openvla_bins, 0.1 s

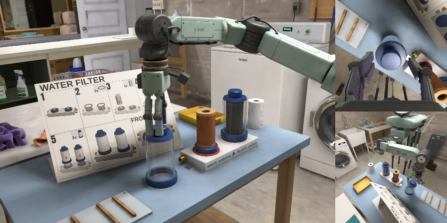R -23 33 824, 4 95 32, 24 -32 91, 73. Camera 1264, -5 -95 -32

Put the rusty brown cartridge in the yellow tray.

131 118 127 129 128 130 171
